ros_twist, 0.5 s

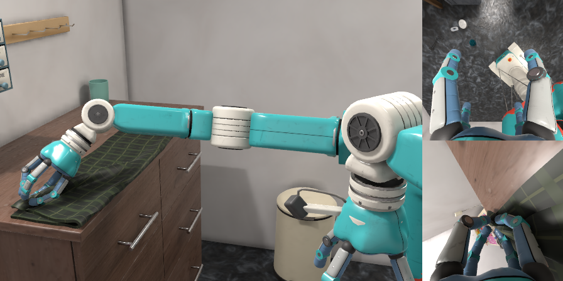R 711 -621 832, 76 8 -64, -47 75 -46, 15, tips 0 -14 122, 15 0 123, 0 14 123, -12 0 122. L 418 -27 886, 0 0 -100, 0 -100 0, 126, tips 0 73 123, 73 0 123, 0 -73 123, -73 0 123. Camera 807 260 1249, -48 -80 -35, -86 51 0

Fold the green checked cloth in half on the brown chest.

right_twist: {linear: {x: -0.001, y: 0.000, z: 0.011}, angular: {x: 0.00, y: 0.00, z: 0.00}}
right_gripper: {position: 0.036}
right_thumb: {thumb_x: 0.000, thumb_y: -0.012, thumb_z: -0.001}
right_index: {index_x: 0.013, index_y: 0.000, index_z: -0.001}
right_middle: {middle_x: 0.000, middle_y: 0.013, middle_z: -0.001}
right_ring: {ring_x: -0.010, ring_y: 0.000, ring_z: -0.001}
left_twist: {linear: {x: 0.000, y: 0.000, z: 0.000}, angular: {x: 0.00, y: 0.00, z: 0.00}}
left_gripper: {position: 0.126}
left_thumb: {thumb_x: 0.000, thumb_y: 0.000, thumb_z: 0.000}
left_index: {index_x: 0.000, index_y: 0.000, index_z: 0.000}
left_middle: {middle_x: 0.000, middle_y: 0.000, middle_z: 0.000}
left_ring: {ring_x: 0.000, ring_y: 0.000, ring_z: 0.000}
